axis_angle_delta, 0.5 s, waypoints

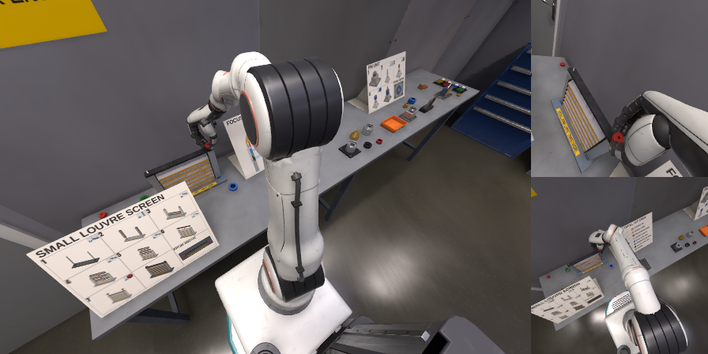R 634 -21 233, -1 1 -100, 88 47 0, 17, tips 22 48 176, 34 84 178, 9 90 177, -15 61 79, -31 60 72. Base. Head -34 52. Camera 3 115 778, 51 -34 -79, -56 -83 0

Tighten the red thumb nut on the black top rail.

position: 0.1 0.0 0.0; rotation: -0.04 -0.01 -1.00 25.2; gripper: 0.2; thumb: 0.1 1.4 -0.4; index: -0.2 -0.9 -0.3; middle: 0.0 -0.6 -0.2; ring: 0.0 0.0 0.0; little: 0.1 0.0 0.1
base: 0.0 0.0 0.0
